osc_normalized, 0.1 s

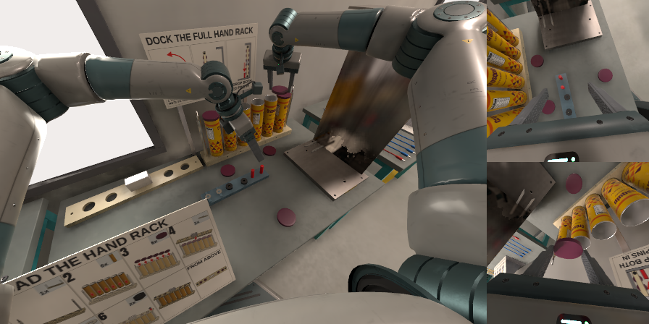R 818 -329 321, 44 -27 -85, 52 85 0, 71. L 543 -137 241, 9 -39 -91, -97 -22 0, 102. Base. Camera 134 -18 625, 66 -14 -73, -21 -98 0

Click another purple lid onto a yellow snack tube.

[0.077, 0.023, -0.012, 0.000, 0.000, 0.000, 0.06, -0.115, -0.069, -0.114, 0.000, 0.005, -0.114, -0.59, 0.000, 0.000, 0.000]
